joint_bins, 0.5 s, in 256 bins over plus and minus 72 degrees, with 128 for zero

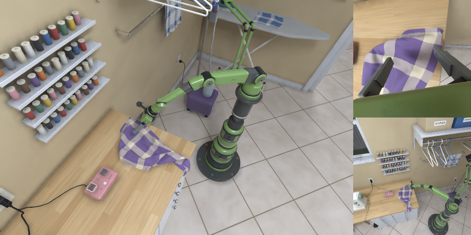R joints 2 78 42 -27 27 -144, 714 -55 822, 59 -16 -79, -43 -89 -14, 104. Camera 816 718 1866, -26 -56 -78, -94 35 6

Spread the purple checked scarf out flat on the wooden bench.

110 137 114 105 148 138 255
